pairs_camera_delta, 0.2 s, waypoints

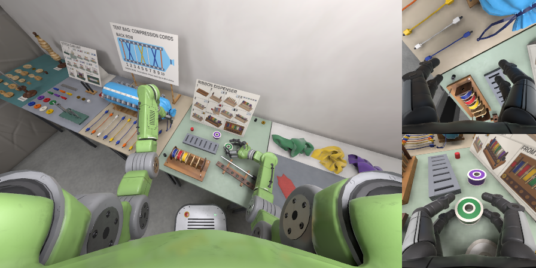R 186 81 887, -67 -24 71, 66 -64 41, 48, tips 18 -33 146, 18 31 146, -18 35 147, -18 -35 147. L -243 -55 809, -5 48 88, 80 -51 33, 110, tips 18 63 147, 18 -63 147, -18 -62 147, -18 63 147. Base. Head 0 57. Camera 821, 0 -54 -84

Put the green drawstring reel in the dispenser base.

R: position x=+0 y=-2 z=-4 grip=+2 thumb thumb_x=+0 thumb_y=-1 thumb_z=+0 index index_x=+0 index_y=+2 index_z=+0 middle middle_x=+0 middle_y=-3 middle_z=+0 ring ring_x=+0 ring_y=+4 ring_z=-1 | L: position x=+0 y=+0 z=+1 rotation rx=-0.1 ry=+0.2 rz=-0.2 grip=-1 index index_x=+0 index_y=+0 index_z=+0 middle middle_x=+0 middle_y=+0 middle_z=+0 ring ring_x=+0 ring_y=+0 ring_z=+0 | base forward=+0 left=+0 turn_left=+0.0 | head pan=-0.2 tilt=+0.0
